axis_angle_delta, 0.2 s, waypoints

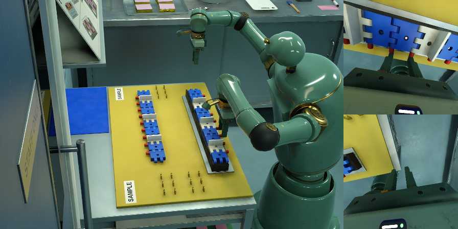R 517 -341 117, 1 1 -100, 10 -99 -1, 22. L 450 159 61, 0 0 -100, 10 -99 0, 38. Base. Camera 754 1571 1083, -6 -83 -56, -100 5 4

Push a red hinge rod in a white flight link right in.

right position: 0.0 0.0 0.0
left position: -0.4 -0.2 0.0; rotation: 0.14 -0.91 -0.39 0.1
